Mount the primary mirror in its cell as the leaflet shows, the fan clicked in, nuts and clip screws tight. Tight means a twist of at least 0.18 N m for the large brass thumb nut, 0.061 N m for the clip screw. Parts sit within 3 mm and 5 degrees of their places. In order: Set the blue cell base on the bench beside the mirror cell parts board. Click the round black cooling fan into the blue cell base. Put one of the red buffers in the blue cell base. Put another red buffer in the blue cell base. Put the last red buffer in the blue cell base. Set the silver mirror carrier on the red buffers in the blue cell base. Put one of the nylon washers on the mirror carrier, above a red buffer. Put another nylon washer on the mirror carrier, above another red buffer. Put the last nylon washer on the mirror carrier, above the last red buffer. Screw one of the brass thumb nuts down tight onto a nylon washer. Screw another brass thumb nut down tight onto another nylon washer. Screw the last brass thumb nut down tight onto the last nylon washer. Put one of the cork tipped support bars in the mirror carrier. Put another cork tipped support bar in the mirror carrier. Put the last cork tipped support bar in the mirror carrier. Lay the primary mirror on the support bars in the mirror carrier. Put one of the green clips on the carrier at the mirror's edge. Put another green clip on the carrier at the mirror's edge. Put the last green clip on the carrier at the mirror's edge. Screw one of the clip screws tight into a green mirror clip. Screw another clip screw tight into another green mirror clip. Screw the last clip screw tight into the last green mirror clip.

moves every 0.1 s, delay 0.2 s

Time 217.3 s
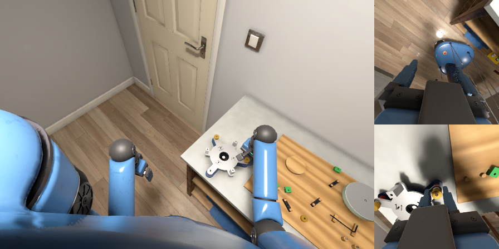C556 R568701330500600500583500444032e557654252 L448688309500600500595500469094e452653233

R500500499500442500500
R500500500500442500500
R500499500500443500500
R500499500500443500500
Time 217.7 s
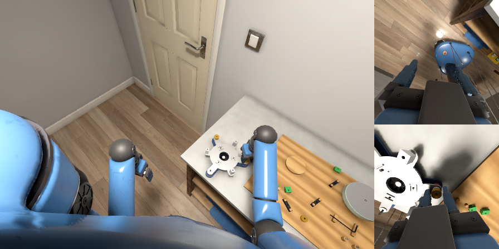C556 R568701330500600500598500518032e557654252 L448688309500600500595500469094e452653233

R500500500500442500500
R500500500500442500500
R500500500501443500500
R500500500501442500500
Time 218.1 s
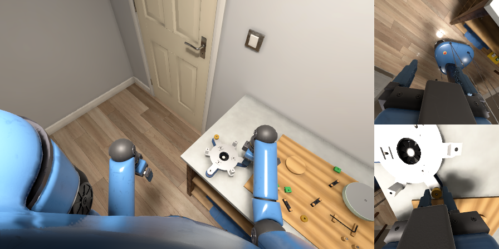C556 R568701330499600500539501592032e557654252 L448688309500600500595500469094e452653233

R500500500500442499500
R500499500500442499500
R500499500500442500500
R500500500500447500468
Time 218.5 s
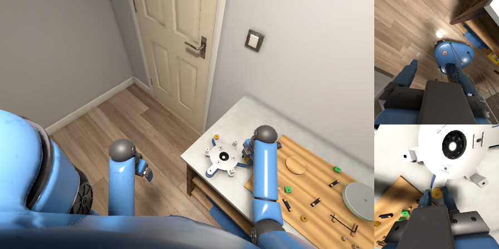C556 R568701330500600500453500588032e557654252 L448688309500600500595500469094e452653233

R500500500500467500500
hold
hold
R500500499500500500500
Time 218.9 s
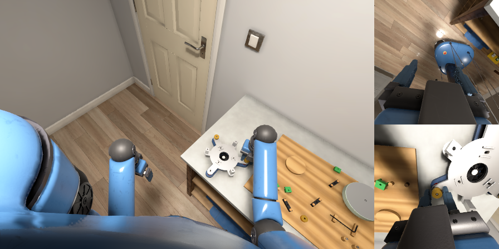C556 R568701330500600500411500545032e557654252 L448688309500600500595500469094e452653233

hold
R500500499500504500500
R500500499500525500500
R500500499500547500500
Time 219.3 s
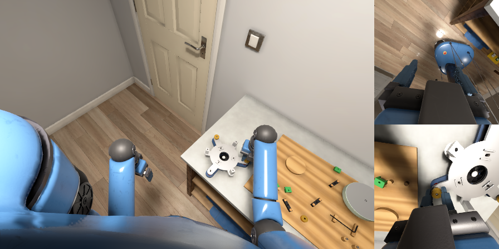C556 R568701330500600500410500544025e557654252 L448688309500600500595500469094e452653233

R500500499500556500500
R500500499500557500500
R500500500500557500500
R500500500500558500500
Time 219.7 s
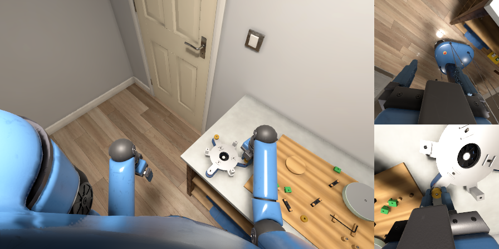C556 R568701330500600500450500587025e557654252 L448688309500600500595500469094e452653233

R500500500500558500500
R500500500500558500500
R500500500500558500500
R500500500500558500500
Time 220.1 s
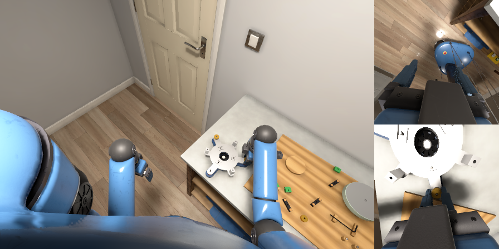C556 R568701330500600500535500594025e557654252 L448688309500600500595500469094e452653233

R500500501500558500500
R500500501500558500500
R501500501500558500500
R501500501500558500500
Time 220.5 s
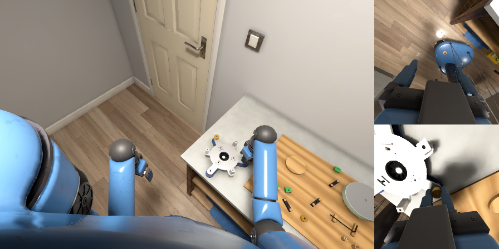C556 R568701330500600500598500521025e557654252 L448688309500600500595500469094e452653233

R501500501501557500500
R501500501501558500500
R501500501500558500500
R501500501500558500500
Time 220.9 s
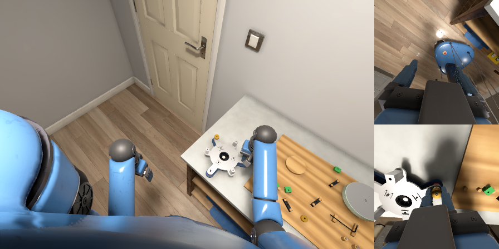C556 R568701330500600500579500438025e557654252 L448688309500600500595500469094e453653233

R501500501500557500500
R502500500500558500500
R502500500500558500500
R502500500500558500500
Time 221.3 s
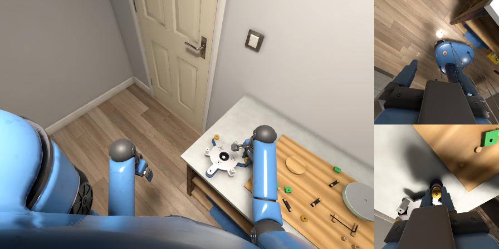C556 R568701330500600500502500400025e557654252 L448688309500600500595500469094e453653233

R501500500500558500500
R501500500500558500500
R501500499500558500500
R501500499500554500514
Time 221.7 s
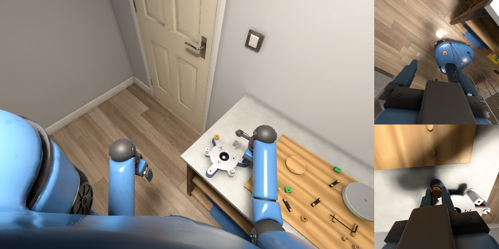C556 R568701330500600500424500436025e557654252 L448688309500600500595500469094e453653233

R501500499500533500507
R501500499500511500500
hold
hold
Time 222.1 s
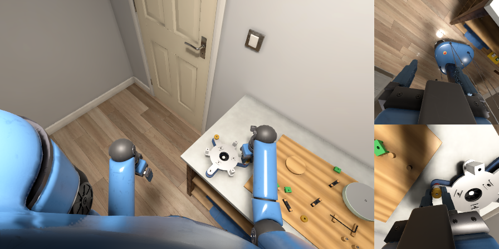C556 R568701330500600500400500493037e557654252 L448688309500600500595500469094e452653233

hold
hold
hold
R500500500500476500500
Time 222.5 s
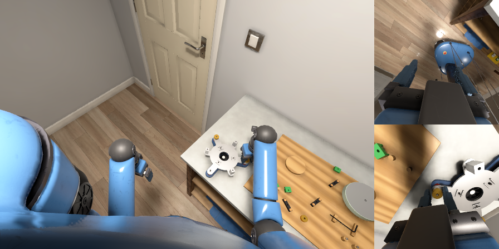C556 R568701330500600500400500493032e557654252 L448688309500600500595500469094e452653233

R500500500500451500500
R500500500500443500500
R500499500500442500500
R500499500500442500500
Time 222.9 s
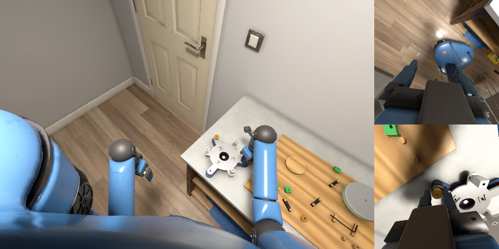C556 R568701330500600500421500439032e557654252 L448688309500600500595500469094e452653233

R500500500500442500500
R500500500500442500500
R500500500500442500500
R500500500500442500500
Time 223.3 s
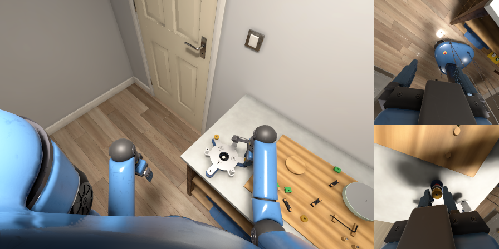C556 R568701330500600500486500401032e557654252 L448688309500600500595500469094e452653233

R500500500500442500500
R500500500500443500500
R500499500500443500500
R500499499500442500500
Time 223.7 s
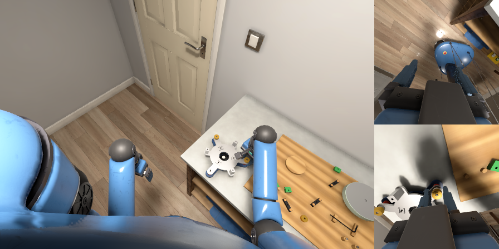C556 R568701330500600500576500435032e557654252 L448688309500600500595500469094e452653233

R500500499500442500500
R500500500500442500500
R500500500500442500500
R500500500500442500500
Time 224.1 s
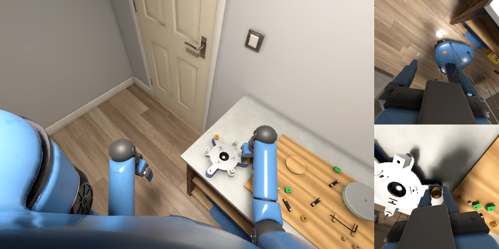C556 R568701330500600500598500518032e557654252 L448688309500600500595500469094e452653233

R500500500500443499500
R500499500500443499500
R500499500500442500500
R500500500500442500500
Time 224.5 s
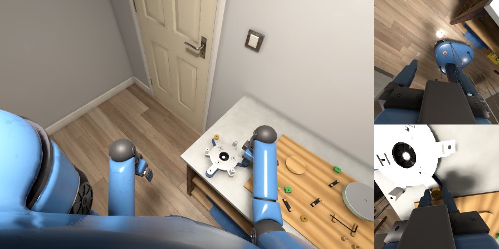C556 R568701330500600500549500587032e557654252 L448688309500600500595500469094e452653233

R500500500500442500500
R500500500500442500500
R500500500500442500500
R500500500500443500500
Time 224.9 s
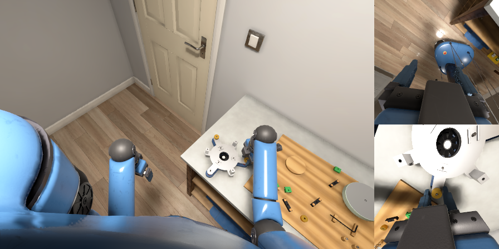C556 R568701330500600500473500596032e557654252 L448688309500600500595500469094e452653233

R500499500500447500468
R500499500500467500500
R500500500500488500500
hold
